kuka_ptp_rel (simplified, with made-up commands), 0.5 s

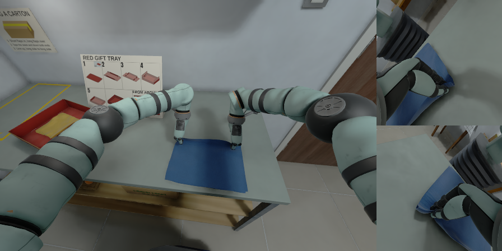R joints 105 24 -124 49 -63 98 -3, 557 -117 802, 17 1 -98, -98 0 -17, 0, tips 12 32 106, 20 40 105, 5 41 107. L joints 88 27 -81 49 147 -120 -100, 558 113 804, 18 0 -98, 98 0 18, 0, tips 13 -29 105, 16 -42 105, 4 -40 105. Torso joints 193. Base. Head 8 36. Camera 180 12 1312, 67 11 -73, 14 -99 -3

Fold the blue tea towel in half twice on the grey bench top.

R: PTP_REL {A1 -4.76, A2 -8.16, A3 -2.55, A4 -21.10, A5 -2.65, A6 11.56, A7 -12.35}
L: PTP_REL {A1 1.45, A2 -9.58, A3 1.46, A4 -21.15, A5 -1.15, A6 -4.23, A7 -9.02}
